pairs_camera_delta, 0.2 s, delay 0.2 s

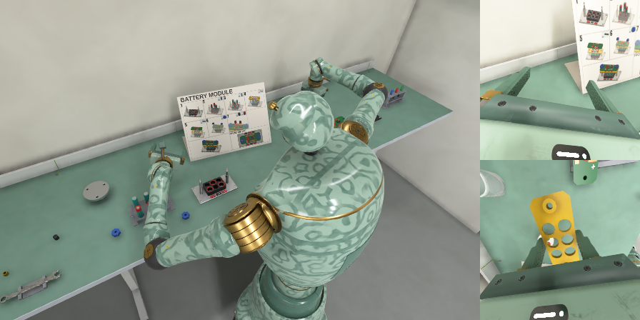R 352 -273 1439, -2 70 71, 67 53 -51, 58. L -300 -44 1207, -7 -48 88, 96 21 19, 110. Base. Camera 966, 2 -71 -71

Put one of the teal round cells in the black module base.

R: position x=+0 y=+0 z=+0 grip=-10 | L: position x=+29 y=+28 z=+11 rotation rx=-24.3 ry=+13.8 rz=-19.6 | base forward=+0 left=+0 turn_left=+0.0
